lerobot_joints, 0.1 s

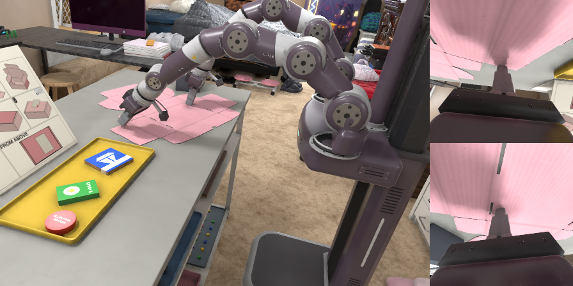R joints -4 40 17 80 0 28 0, 586 -156 818, 27 2 -96, -6 100 0, 0. L joints -3 51 19 59 15 14 -19, 713 139 826, 61 -10 -79, 15 99 -1, 0. Torso joints 600. Base. Camera 200 980 1283, 20 -86 -47, -96 -27 10
{"right_j1.pos": -3.7, "right_j2.pos": 39.5, "right_j3.pos": 16.7, "right_j4.pos": 79.8, "right_j5.pos": -0.2, "right_j6.pos": 28.4, "right_j7.pos": 0.2, "right_grip.pos": 0, "left_j1.pos": -3.1, "left_j2.pos": 50.7, "left_j3.pos": 19.0, "left_j4.pos": 59.2, "left_j5.pos": 15.3, "left_j6.pos": 13.7, "left_j7.pos": -19.0, "left_grip.pos": 0, "t1.pos": 600.4, "forward.pos": 0.0, "left.pos": 0.0, "turn_left.pos": 0.0}

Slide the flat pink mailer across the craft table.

{"right_j1.pos": -3.7, "right_j2.pos": 39.8, "right_j3.pos": 16.7, "right_j4.pos": 79.6, "right_j5.pos": 0.1, "right_j6.pos": 28.5, "right_j7.pos": 0.0, "right_grip.pos": 0, "left_j1.pos": -3.2, "left_j2.pos": 51.3, "left_j3.pos": 19.2, "left_j4.pos": 58.7, "left_j5.pos": 15.7, "left_j6.pos": 13.1, "left_j7.pos": -19.4, "left_grip.pos": 0, "t1.pos": 600.2, "forward.pos": 0.1, "left.pos": 0.1, "turn_left.pos": 0.0}
